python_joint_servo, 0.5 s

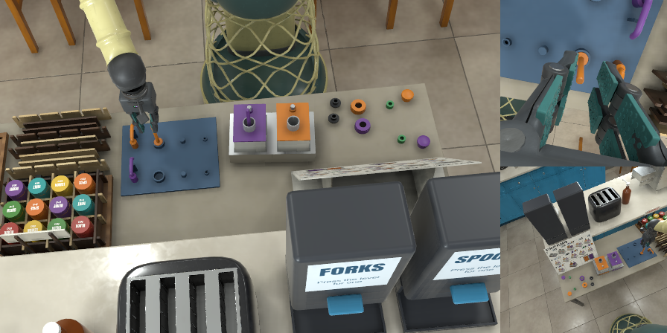R joints 154 28 12 107 -37 -56 25, 698 -322 956, 1 0 -100, -5 -100 -1, 24. Torso joints 480. Camera 1534 -13 2289, -46 -3 -89, 5 100 -5
arm.servo_j([2.694, 0.483, 0.205, 1.869, -0.642, -0.970, 0.430])
arm.gripper.move(0.024)
torso.move(0.480)

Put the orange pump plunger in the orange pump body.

arm.servo_j([2.624, 0.476, 0.186, 1.900, -0.679, -0.869, 0.456])
